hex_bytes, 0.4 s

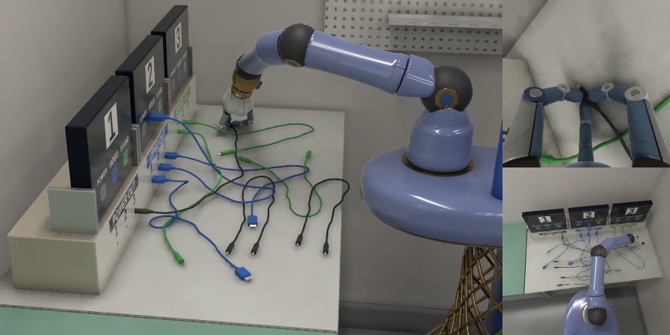R -57 840 2093, -23 85 48, 37 53 -76, 11, tips 0 -14 131, 12 5 132, -12 5 131. Base. Camera 1645, 0 42 91, 100 -1 0

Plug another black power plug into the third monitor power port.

8097536F4800800800FFF8008008007DF7F27F781B7F27F3800800800
